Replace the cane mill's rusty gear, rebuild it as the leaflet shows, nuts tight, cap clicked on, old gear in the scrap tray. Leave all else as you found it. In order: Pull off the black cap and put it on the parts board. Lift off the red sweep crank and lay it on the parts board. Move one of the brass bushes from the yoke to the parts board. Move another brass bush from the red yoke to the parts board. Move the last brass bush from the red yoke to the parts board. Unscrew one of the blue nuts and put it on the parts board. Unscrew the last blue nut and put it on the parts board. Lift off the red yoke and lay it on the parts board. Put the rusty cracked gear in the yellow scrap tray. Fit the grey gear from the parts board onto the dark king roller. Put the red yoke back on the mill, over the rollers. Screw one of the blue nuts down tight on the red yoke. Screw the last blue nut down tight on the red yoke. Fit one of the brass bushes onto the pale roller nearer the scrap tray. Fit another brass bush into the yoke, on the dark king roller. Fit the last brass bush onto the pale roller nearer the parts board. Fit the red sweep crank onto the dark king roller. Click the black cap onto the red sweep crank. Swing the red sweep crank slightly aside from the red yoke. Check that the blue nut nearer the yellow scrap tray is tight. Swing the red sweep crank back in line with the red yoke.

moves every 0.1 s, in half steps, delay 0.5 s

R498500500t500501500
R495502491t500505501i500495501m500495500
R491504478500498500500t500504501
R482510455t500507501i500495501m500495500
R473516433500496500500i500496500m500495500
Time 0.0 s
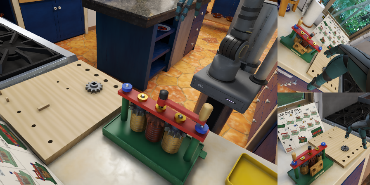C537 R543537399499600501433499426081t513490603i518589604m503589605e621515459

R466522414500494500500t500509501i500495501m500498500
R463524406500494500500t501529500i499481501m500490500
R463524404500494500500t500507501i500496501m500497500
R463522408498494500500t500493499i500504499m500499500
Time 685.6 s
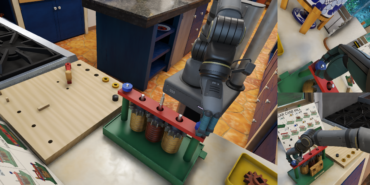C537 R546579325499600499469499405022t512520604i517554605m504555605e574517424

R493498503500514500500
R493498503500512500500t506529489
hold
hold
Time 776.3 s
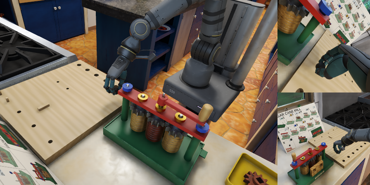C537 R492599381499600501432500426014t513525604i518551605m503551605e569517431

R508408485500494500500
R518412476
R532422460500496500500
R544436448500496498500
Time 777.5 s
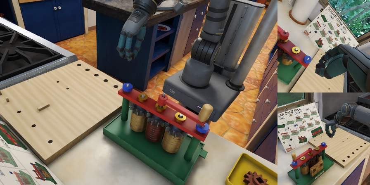C537 R503559367499600501437500422013t513525604i518551605m503551605e577515438

R549506438
R542510447500498500500
R530520464
R517528478
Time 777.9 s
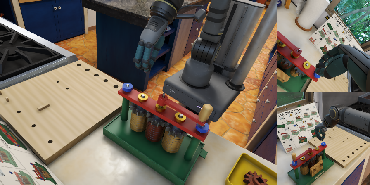C537 R514559354499600501440500420013t513525604i518551605m503551605e577515436

R507526491t500515495
R501520496
R498510500
hold
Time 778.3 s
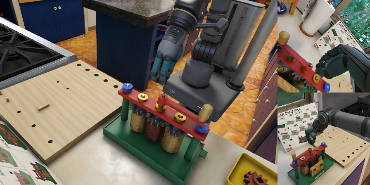C537 R523560343499600501441500420013t513525604i518551605m503551605e577515432

hold
hold
hold
hold
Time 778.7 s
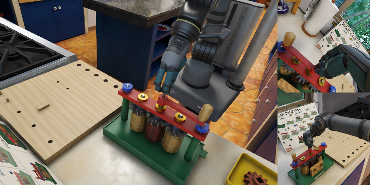C537 R524565341499600501441500419013t513525604i518551605m503551605e577516431

hold
R500502502
R500504502
R498506502
R498504500
R498504500
R498504500
R498504500
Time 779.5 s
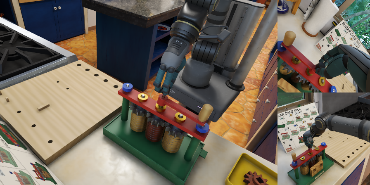C537 R524565341499600501441500419013t513525604i518551605m503551605e577516431

R498504500
R498506500
hold
R498506500
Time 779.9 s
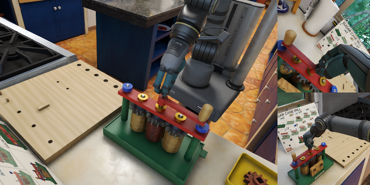C537 R524566341499600501441500419013t513525604i518551605m503551605e577516431

hold
R500504502
R500504502
R500506500
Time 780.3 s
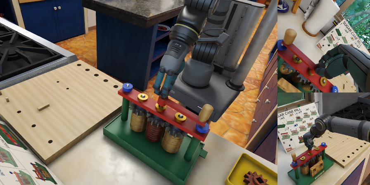C537 R524567341499600501441500419013t513525604i518551605m503551605e577516431

R498506500
hold
R498504502
R498506500
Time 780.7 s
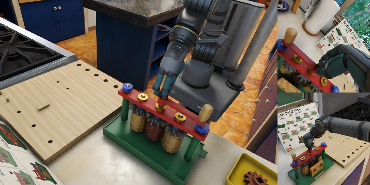C537 R524568341499600501441500419013t513525604i518551605m503551605e576516431

hold
R498500500
hold
hold
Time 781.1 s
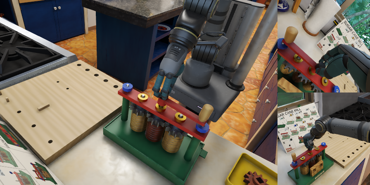C537 R524569341499600501441500419013t513525604i518551605m503551605e576516431

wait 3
Rt501519494i499488496m501493497
Rt501520492i499487495m501492496
hold
R498502500
Rt501520493
R498504500
hold
